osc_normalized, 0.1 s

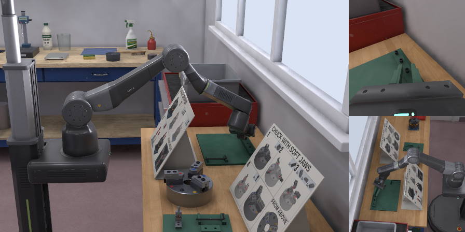R 791 187 61, 35 75 -55, 91 -42 0, 22. Base. Camera 332 -1647 805, 6 94 -33, 100 -6 1

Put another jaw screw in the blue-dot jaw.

[-0.003, 0.005, -0.012, 0.000, 0.000, 0.000, 0.59, 0.000, 0.000, 0.000]
